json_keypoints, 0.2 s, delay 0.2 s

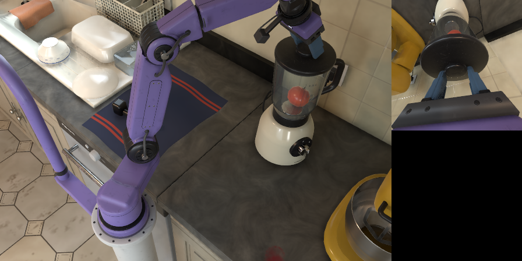R 518 -149 390, 48 -14 -87, 27 96 -1, 50. Camera -216 -473 971, 47 45 -76, 68 -74 -2
{"arm": {"points": [460.6, -132.2, 494.4, 508.6, -183.0, 390.7, 527.6, -115.1, 390.2]}}

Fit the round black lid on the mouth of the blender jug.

{"arm": {"points": [461.2, -131.4, 489.1, 506.7, -191.1, 385.6, 530.7, -106.0, 384.8]}}
